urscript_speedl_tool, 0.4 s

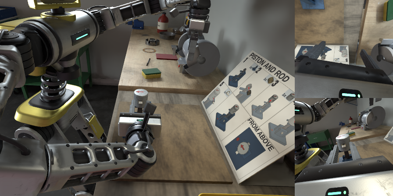R 1 329 478, -1 0 100, 100 0 1, 34. L 181 217 690, 0 100 0, 21 0 98, 110. Base. Camera 471, 4 53 84, 100 -7 0

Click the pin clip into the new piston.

speedl(in_tool([0.005, 0.000, -0.044, 0.00, 0.00, 0.00]), a=5) # right
rq_move(175) # right
speedl(in_tool([0.000, 0.000, 0.000, 0.00, 0.00, 0.00]), a=5) # left
rq_move(0) # left
set_base([0.000, 0.000, 0.000])
